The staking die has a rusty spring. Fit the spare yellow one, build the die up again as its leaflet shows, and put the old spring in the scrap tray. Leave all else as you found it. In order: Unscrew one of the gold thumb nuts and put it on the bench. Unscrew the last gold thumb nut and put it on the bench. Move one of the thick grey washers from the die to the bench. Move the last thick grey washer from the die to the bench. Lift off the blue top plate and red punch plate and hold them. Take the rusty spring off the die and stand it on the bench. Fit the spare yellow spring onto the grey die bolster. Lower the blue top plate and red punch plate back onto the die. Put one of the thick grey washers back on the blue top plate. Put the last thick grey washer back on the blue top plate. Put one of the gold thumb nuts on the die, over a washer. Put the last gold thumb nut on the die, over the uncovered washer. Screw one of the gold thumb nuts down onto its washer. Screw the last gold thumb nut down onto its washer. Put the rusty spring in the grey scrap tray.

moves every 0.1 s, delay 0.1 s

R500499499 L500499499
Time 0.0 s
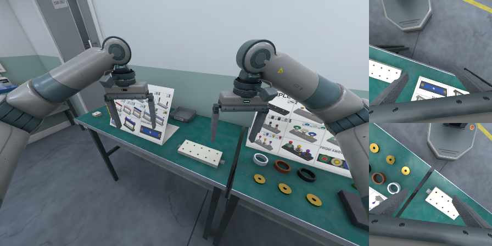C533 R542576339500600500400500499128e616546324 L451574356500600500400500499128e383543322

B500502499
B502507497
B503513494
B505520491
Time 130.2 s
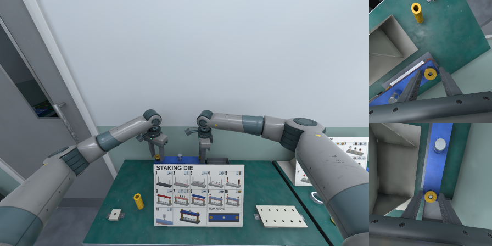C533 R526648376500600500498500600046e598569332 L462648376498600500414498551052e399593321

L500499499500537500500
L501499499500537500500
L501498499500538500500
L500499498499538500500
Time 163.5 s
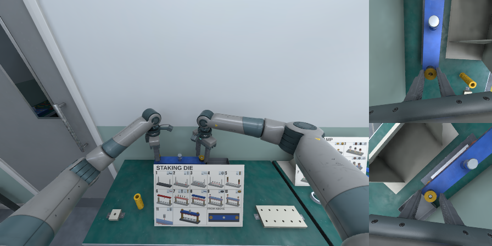C533 R526648376500600501446500584051e598573331 L462646376499600499521499402033e406606318

R500499499500538500500
R500499499500538500500
R499499498500537500500
R500499498500537500500
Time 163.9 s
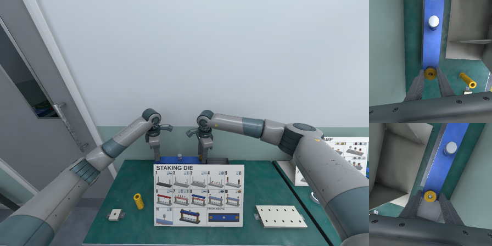C533 R526648376500600500484500599051e598574331 L462647376499600499521499402033e406606318

R500499498501537500500
R500499499501537500500
R500499499501537500500
R500499499500538500500
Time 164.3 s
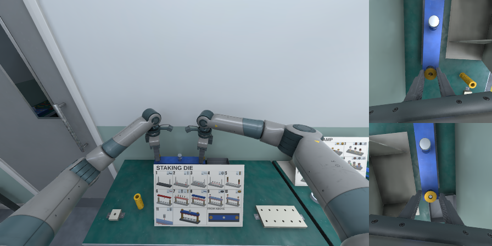C533 R526648376500600501529499596051e598575331 L462646376499600499521499402033e406606318

R500499499500538500500
R500499499500538500500
R500499499500537500500
R500499498500534500500
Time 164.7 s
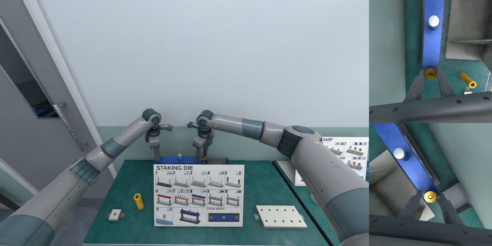C533 R526648376501600500573499568051e598576331 L462647376499600499521499402033e406606318

R501499498500523500500
hold
hold
R500499499
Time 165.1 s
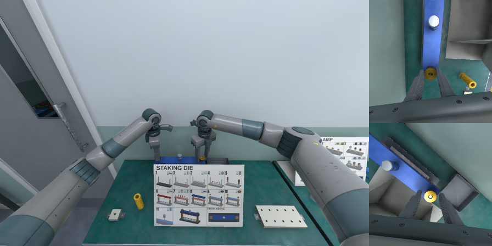C533 R526648376501600500586499552051e598577331 L462646376499600499521499402033e406606318

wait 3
R500499499501500500496
hold
hold
R500499499500500500496
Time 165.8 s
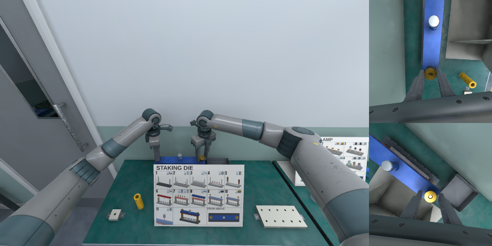C533 R526648376501600501585499552047e598577331 L462646376499600499521499402033e406606318

hold
R500499499500500500496
hold
R500499498500500500496
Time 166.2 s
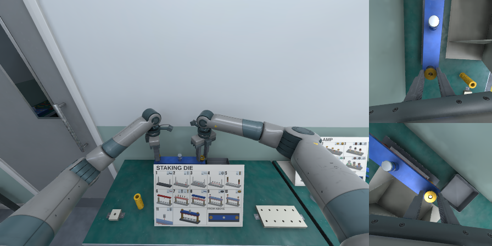C533 R526648376501600501585499552039e598577331 L462647376499600499521499402033e406606318

hold
R500499498500500500496
R500499499
R500499499500500500496
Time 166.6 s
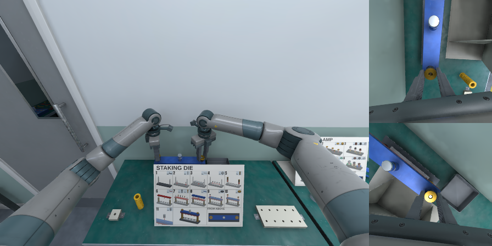C533 R526648376501600501585499552033e598577331 L462646376499600499521499402033e406606318

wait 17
R500499499500497500500
R500499499500482500500
R500499499500466500500
R500499499500456500500
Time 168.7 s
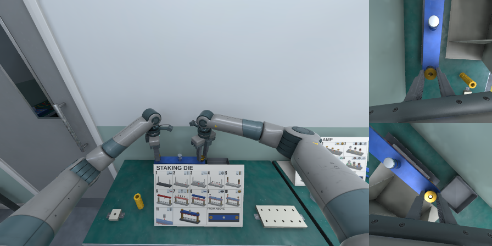C533 R526648376501600501574499567033e598577331 L462646376499600499521499402033e406606318

R500499499500453500500
R500499499500452500500
R500499499500451500500
R500499499500451500500
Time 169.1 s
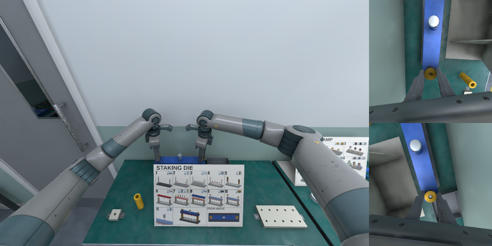C533 R526648376500600501532499595033e598576331 L462646376499600499521499402033e406606318

R500499499500452500500
R500499499500452500500
R500499499500452500500
R500499499500451499500
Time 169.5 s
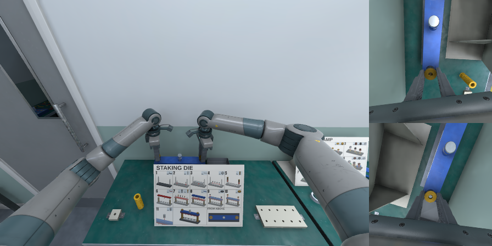C533 R526648376500600501473499596033e599574331 L462646376499600499521499402033e406606318

R500499499500451499500
R500499499500451499500
R500499499499452500500
R500499499499452500500
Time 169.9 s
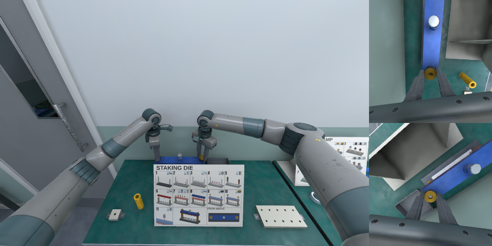C533 R526648376499600501419499558033e599573331 L462646376499600499521499402033e406606318

R500499498500452500500
R500499498500451499500
R500499498500451499500
R500499498500452499500
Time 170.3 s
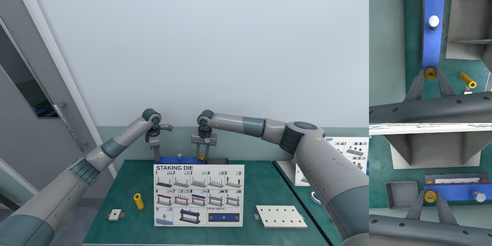C533 R526648376500600500400500510033e598572331 L462647376499600499521499402033e406606318

R500499498500452500500
R500499498500455500500
R500499498500469500500
hold
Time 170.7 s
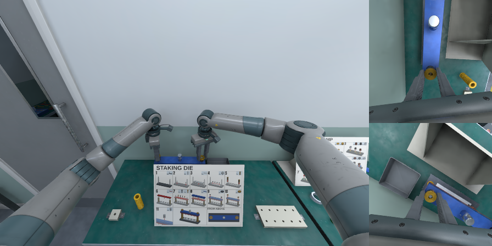C533 R526648376500600500413500452033e598571331 L462647375499600499521499402033e406606318

hold
hold
hold
hold
R500498499
hold
R500497499
hold
R500499499
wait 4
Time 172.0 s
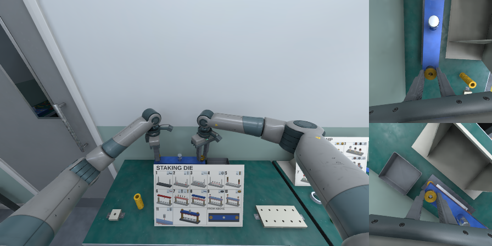C533 R526648376500600500414500448033e598571331 L462647376499600499521499402033e406606318

hold
hold
hold
hold
hold
hold
hold
hold
hold
hold
hold
hold
R500499499500500500518
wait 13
R500499499500504500500
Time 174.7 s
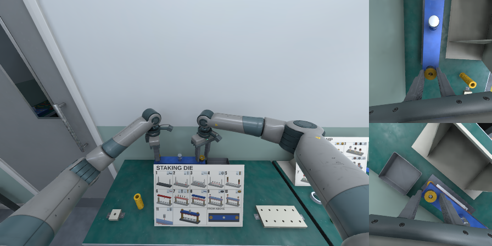C533 R526648376500600500414500448051e598571331 L462647376499600499521499402033e406606318

R500499499500515500500
R500499498500527500500
R500499498500535500500
R500499498501537500500
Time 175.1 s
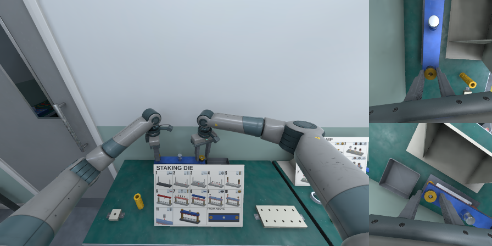C533 R526648376500600500404500473051e598572331 L462647376499600499521499402033e406606318

R500499499501537500500
R500499499500537500500
R500499499500538500500
R500499499500538500500
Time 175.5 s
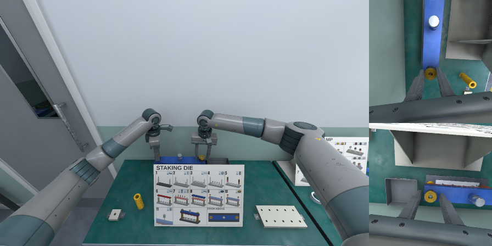C533 R526648376500600500401500513051e598572331 L462646376499600499521499402033e406606318

R500499499500538500500
R500499499500537500500
R500499499501537500500
R500499499501537500500
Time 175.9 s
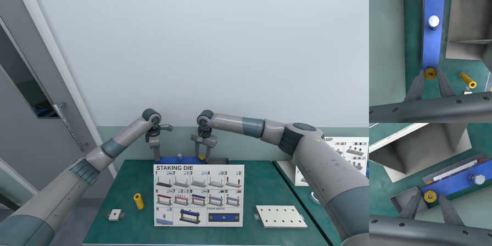C533 R526648376500600500418500557051e598573331 L462647376499600499521499402033e406606318

R500499498501538500500
R500499499500538500500
R500499499500537500500
R500499499500537501500
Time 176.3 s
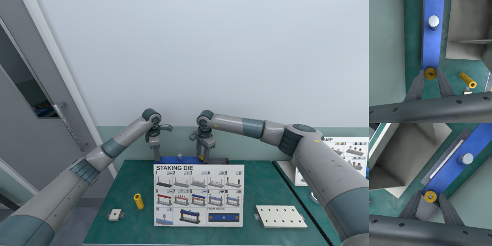C533 R526648376500600501457500590051e598575331 L462646376499600499521499402033e406606318

R500499498501537500500
R501499498501538500500
R500499498500538500500
R500499499500538500500
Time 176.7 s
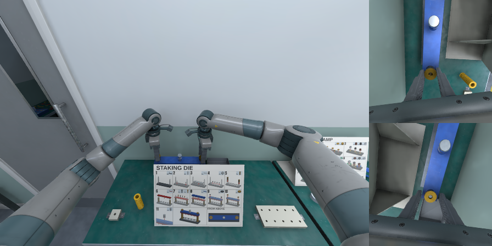C533 R526648376500600501502499600051e598576331 L462646376499600499521499402033e406606318

R500499499500537500500
R500499499501537500500
R501499499501537500500
R501499499500537500500
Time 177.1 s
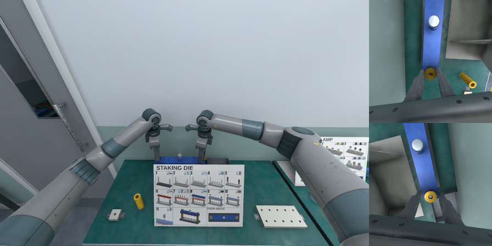C533 R526648376501600501541499591051e598577331 L462647376499600499521499402033e406606318

R500499499500538500500
R500499499500538500500
R500499499501534500500
R500499498500522500500
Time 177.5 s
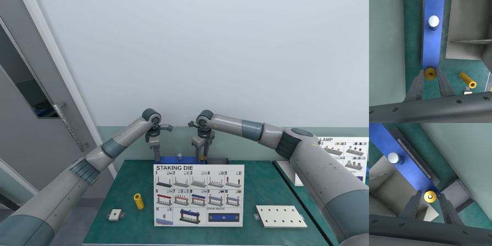C533 R526648376501600500578499563051e597579330 L462647376499600499521499402033e406606318

hold
hold
hold
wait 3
R500499499501500500496
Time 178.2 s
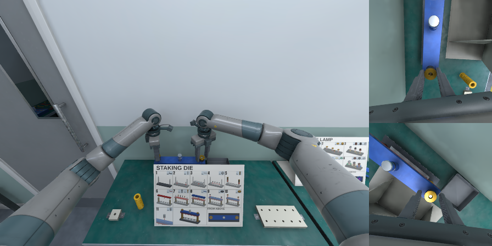C533 R526648376501600500586499552051e597579330 L462647376499600499521499402033e406606318

hold
R500499499500500500496
hold
R500499499500500500496
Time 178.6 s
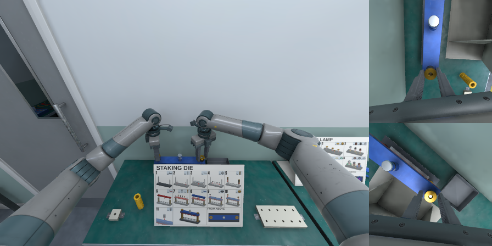C533 R526648376501600500586499552043e597579330 L462646376499600499521499402033e406606318

hold
R500499499500500500496
hold
R500499499500500500496
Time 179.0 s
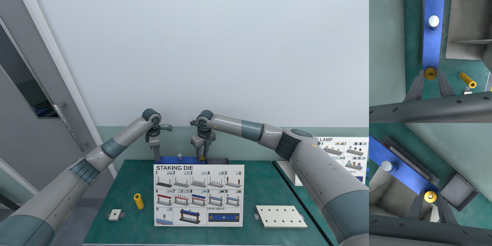C533 R526648376501600500586499552035e597579330 L462646376499600499521499402033e406606318

hold
R500498499501500500496
hold
hold
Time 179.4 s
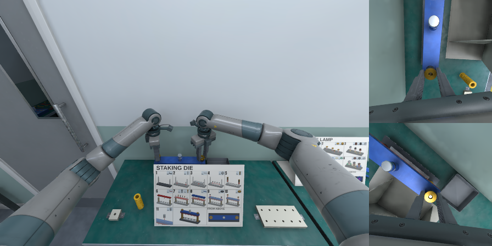C533 R526648376501600501586499552033e597579330 L462647376499600499521499402033e406606318

R500498499500500500500
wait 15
R500498499500495500500
R500498499500480500500
R500498499500465500500
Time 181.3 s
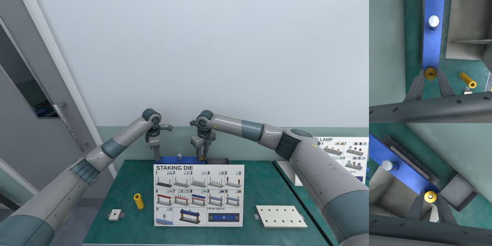C533 R526648376501600501584499555033e597579330 L462646376499600499521499402033e406606318

R500498499500455500500
R500498499500452500500
R500498499500452500500
R500498498500452500500
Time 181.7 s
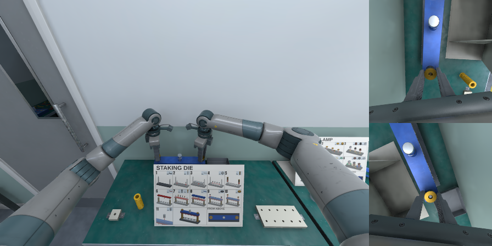C533 R526648376501600501537499593033e598577331 L462646376499600499521499402033e406606318

R500498498500452500500
R500498498499451500500
R500498498499451500500
R500498498499452500500
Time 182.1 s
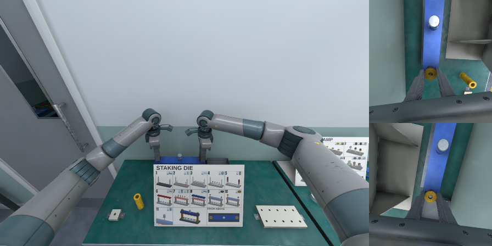C533 R526648376500600501486499599033e598576330 L462647375499600499521499402033e406606318

R500498498500452500500
R500498498500452500500
R500498498500451500500
R500498499500451499500
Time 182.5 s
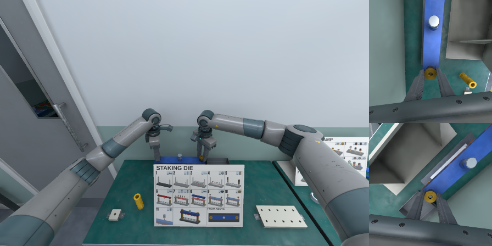C533 R526648376499600501427499569033e599575330 L462647375499600499521499402033e406606318

R500498499500451499500
R500498499500452499500
R500498499500452500500
R500498499500452500500
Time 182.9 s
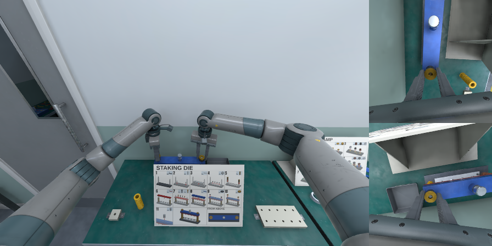C533 R526648376499600500401499516033e599573331 L462647376499600499521499402033e406606318

R500498499500452500500
R500498499500451499500
R500498499500456499500
R500499499500471500500
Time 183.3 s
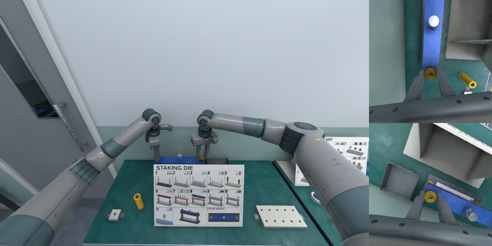C533 R526648376500600500406500465033e598573331 L462647376499600499521499402033e406606318

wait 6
R500498499
hold
hold
R501497499
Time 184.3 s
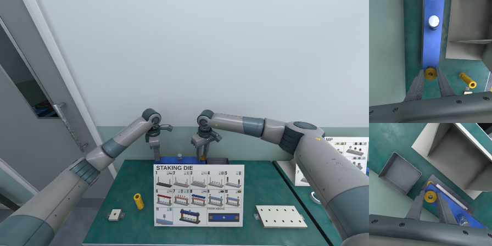C533 R526648376500600500414499448033e598572331 L462647376499600499521499402033e406606318

hold
R500499499
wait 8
R501499499
hold
hold
hold
hold
hold
hold
hold
R500499499500500500518
hold
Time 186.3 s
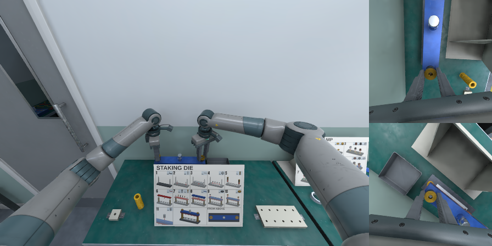C533 R526648376500600500414499448045e598572331 L462647376499600499521499402033e406606318

hold
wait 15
R500498499
hold
hold
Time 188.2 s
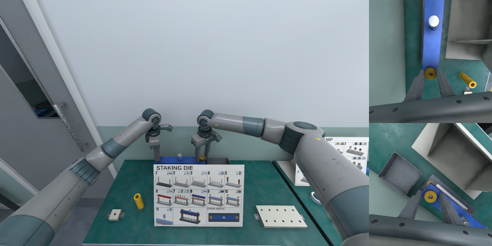C533 R526648376500600500414499448051e598572331 L462647376499600499521499402033e406606318

hold
R500499499500502500500
R500499499500513500500
R500499498500525500500
R500499498500534500500
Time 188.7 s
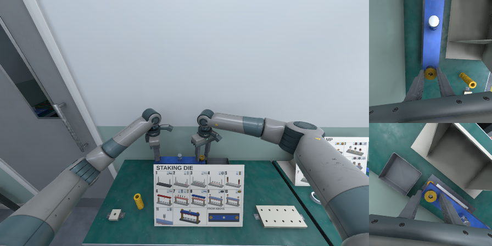C533 R526648376499600500412499452051e598572331 L462646376499600499521499402033e406606318

R500499498501537500500
R500499499501537500500
R500499499500537500500
R501499499500538500500
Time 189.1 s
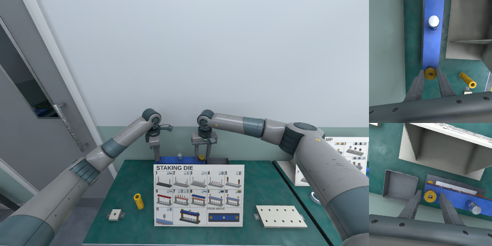C533 R526648376499600500400499494051e599573331 L462646376499600499521499402033e406606318

R500499499500538500500
R500499499500537500500
R500499499500537500500
R500499499501537500500
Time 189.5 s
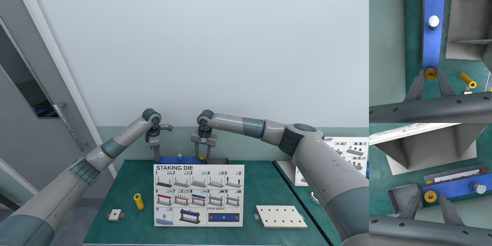C533 R526648376500600500410500544051e598574331 L462647376499600499521499402033e406606318

R500499498501538500500
R500499498501538500500
R500499498500538500500
R500499499500537501500
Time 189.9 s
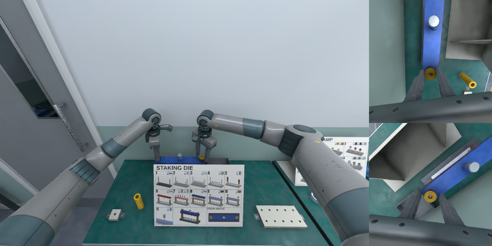C533 R526648376500600501436499576051e598575331 L462646376499600499521499402033e406606318

R500499499500537501500
R501499499500537500500
R501499499500537500500
R500499499501538500500
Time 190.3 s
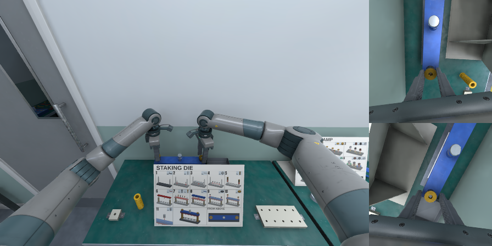C533 R526648376500600501482499598051e598577330 L462646376499600499521499402033e406606318

R500499499501538500500
R500499499500538500500
R500499499500537500500
R500499499500537500500
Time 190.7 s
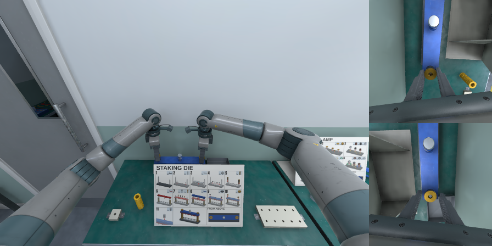C533 R526648376501600501529499596051e598578330 L462646376499600499521499402033e406606318

R500499499500537500500
R500499499500537500500
R500499498501538500500
R500499498501536500500
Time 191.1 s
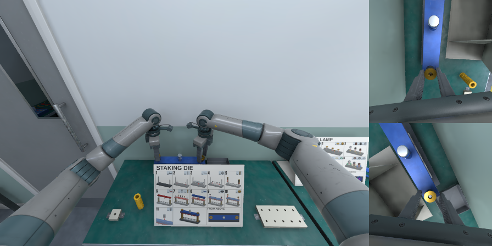C533 R526648376501600500568499573051e597580330 L462647376499600499521499402033e406606318

R500499498500525500500
R500499499500512500500
hold
hold
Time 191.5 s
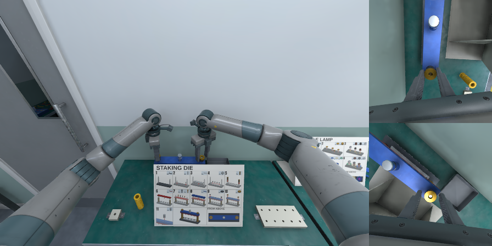C533 R526648376501600500586499551051e597581330 L462646376499600499521499402033e406606318

hold
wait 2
R500499499500500500496
hold
R500499499500500500496
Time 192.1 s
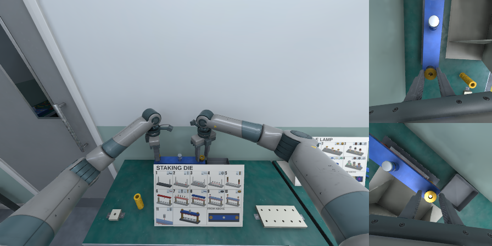C533 R526648376501600500586499552047e597581330 L462646376499600499521499402033e406606318

hold
R500499499500500500496
hold
R500499498500500500496
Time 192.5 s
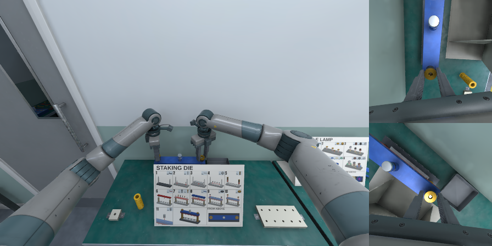C533 R526648376501600500586499552039e597581330 L462646376499600499521499402033e406606318

hold
R500499498500500500496
R500499499
R500499499500500500496
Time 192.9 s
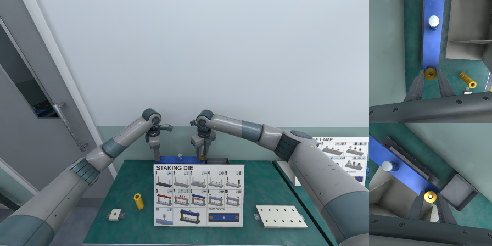C533 R526648376501600500586499552034e597581330 L462647376499600499521499402033e406606318

hold
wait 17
R500499499500491500500
R500499499500475500500
R500499499500461500500
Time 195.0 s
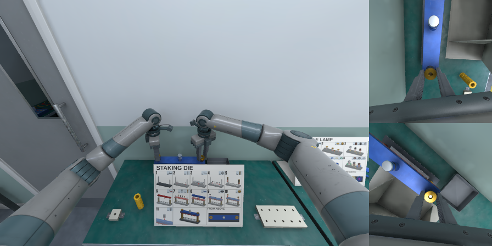C533 R526648376501600500582499557033e597580330 L462646376499600499521499402033e406606318

R500499499500454500500
R500499499500452500500
R500499499500452500500
R500499499500452500500 L500499499
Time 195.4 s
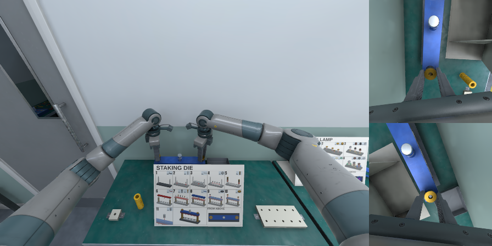C533 R526648376501600501547499588033e598579330 L462646376499600499521499402033e406606318

R500499499500452500500
R500499499500451500500
R500499499500451500500
R500499499500451500500
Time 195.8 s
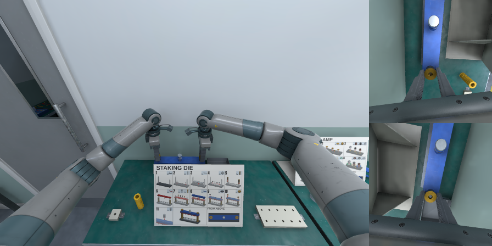C533 R526648376500600501489499599033e598577331 L462647376499600499521499402033e406606318

R500499499500452500500
R500499499500452500500
R500499499500452500500
R500499499500452500500
